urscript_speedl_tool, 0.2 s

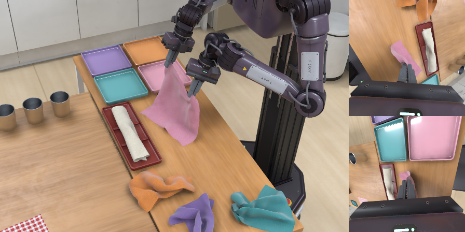R 7 1171 1594, -36 92 -16, 84 39 38, 2. L 90 1169 1420, -36 92 -17, -93 -36 1, 2. Base. Camera 1339, 2 67 74, 100 -3 0

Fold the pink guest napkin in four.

speedl(in_tool([0.002, 0.083, 0.032, -0.19, 0.00, 0.00]), a=5) # right
rq_move(255) # right
speedl(in_tool([-0.030, -0.079, 0.035, 0.15, -0.04, -0.04]), a=5) # left
rq_move(248) # left
set_base([0.000, 0.000, 0.00])
